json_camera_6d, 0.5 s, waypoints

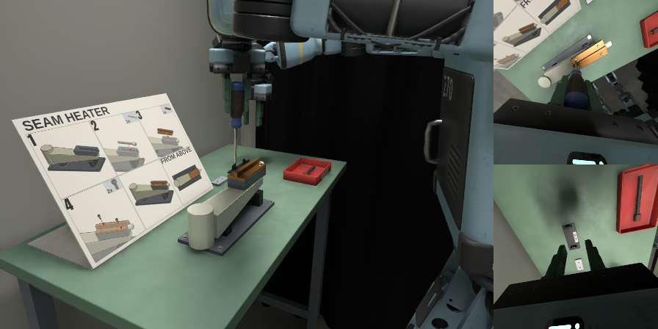R 19 -141 1099, -1 95 32, 88 16 -44, 36. L -23 -127 743, -3 94 33, 95 -8 30, 29. Base. Camera 1239, 1 -94 -33
{"right": {"position": [0.019, -0.141, 1.099], "rotation": [0.467, -0.283, 0.838, 0.884, 0.159, -0.439], "gripper": 0.036}, "left": {"position": [-0.023, -0.127, 0.743], "rotation": [-0.307, -0.324, 0.895, 0.951, -0.080, 0.297], "gripper": 0.029}, "base": [0.000, 0.000, 0.000]}

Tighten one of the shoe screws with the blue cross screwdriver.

{"right": {"position": [0.019, -0.140, 1.099], "rotation": [0.467, -0.283, 0.838, 0.884, 0.159, -0.439], "gripper": 0.036}, "left": {"position": [-0.019, -0.129, 0.748], "rotation": [-0.991, -0.063, 0.118, 0.132, -0.325, 0.936], "gripper": 0.000}, "base": [0.000, 0.000, 0.000]}
